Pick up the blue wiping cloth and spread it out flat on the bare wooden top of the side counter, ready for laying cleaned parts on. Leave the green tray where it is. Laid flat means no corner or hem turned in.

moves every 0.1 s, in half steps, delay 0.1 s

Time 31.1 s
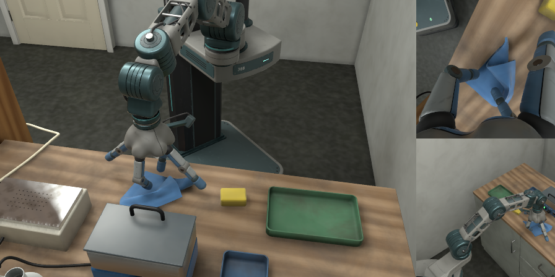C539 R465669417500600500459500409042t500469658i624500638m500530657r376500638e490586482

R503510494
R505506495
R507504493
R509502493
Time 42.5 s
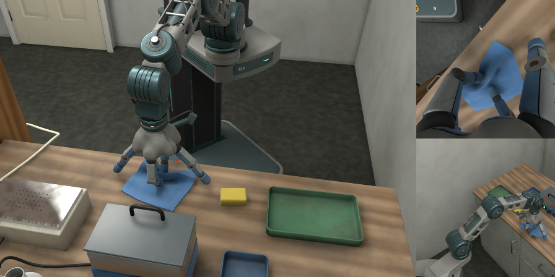C539 R468672419500600500479500402034t500473657i615500645m500526657r385500645e492583483

hold
Rt500494500m500507500
R498500498t500481500m500517500
R499500496t500490500m500506500
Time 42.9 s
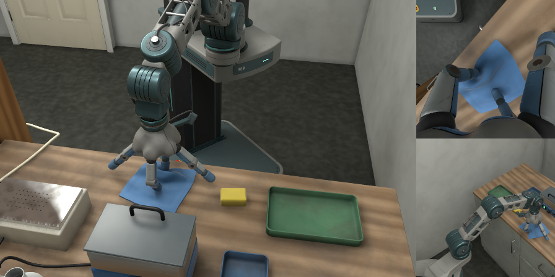C539 R468672419500600500479500402050t500465657i624500638m500534657r376500638e492583483

R499500494t500485499m500513500
R499500494t500496500m500506500
R499500494t500494500m500509500
R499500494
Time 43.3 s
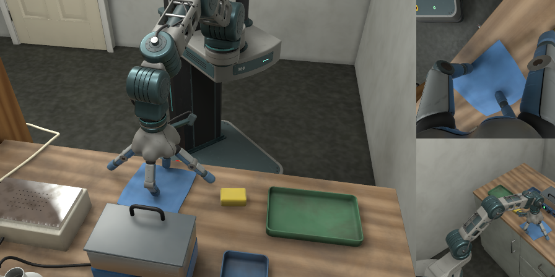C539 R468672418500600500479500402078t500450657i624500638m500547657r376500638e491585482

R499500496t500499500m500504500
R499498496
R499496496
R501492496
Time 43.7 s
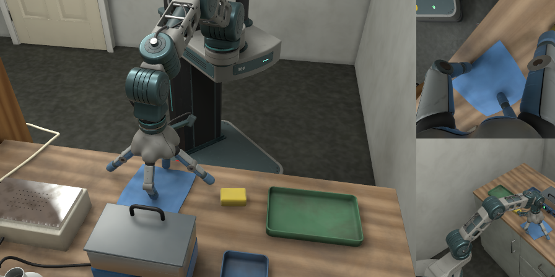C539 R467672417500600500479500402083t500448657i624500638m500551657r376500638e491586482

R500478498
R500462500
R501438504
R503420509
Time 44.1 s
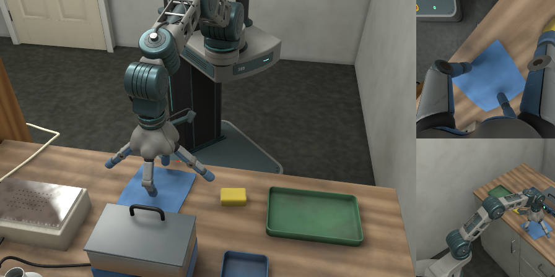C539 R468666417500600500479500402084t500448657i624500638m500551657r376500638e492583483

R503410517
R506410527
R509416544
R514430553
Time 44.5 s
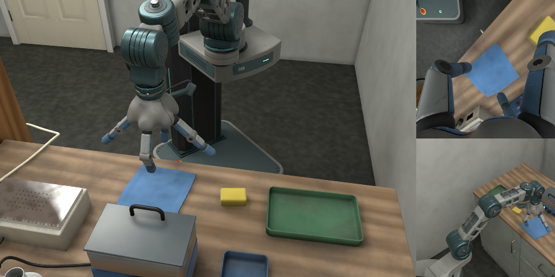C539 R468647421500600500479500402084t500448657i624500638m500551657r376500638e494574490

R510458538
R504486515
hold
hold
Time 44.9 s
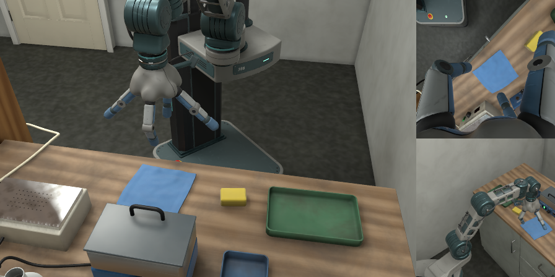C539 R470639427500600500479500402084t500448657i624500638m500551657r376500638e496570495

hold
hold
hold
hold
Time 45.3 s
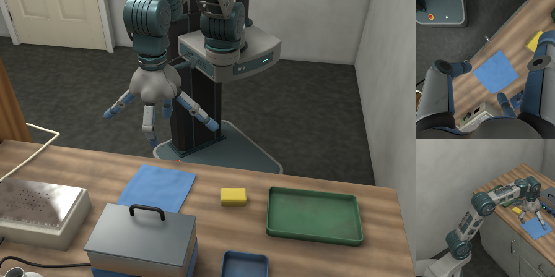C539 R470639427500600500479500402084t500448657i624500638m500551657r376500638e495570495

hold
hold
hold
hold
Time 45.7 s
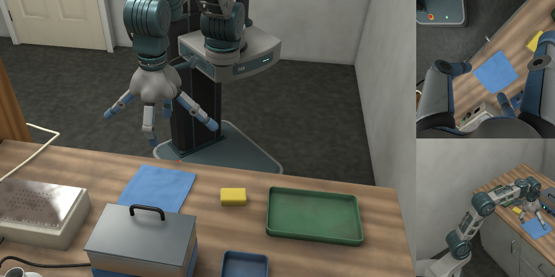C539 R470639427500600500479500402084t500448657i624500638m500551657r376500638e495570495

hold
hold
hold
hold
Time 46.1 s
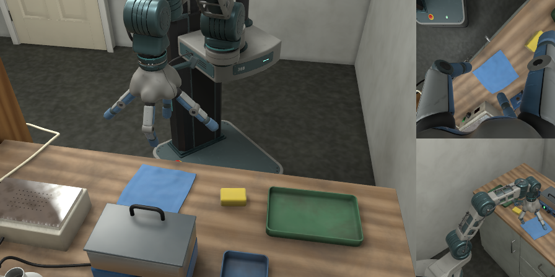C539 R470640427500600500479500402084t500448657i624500638m500551657r376500638e495570495

done
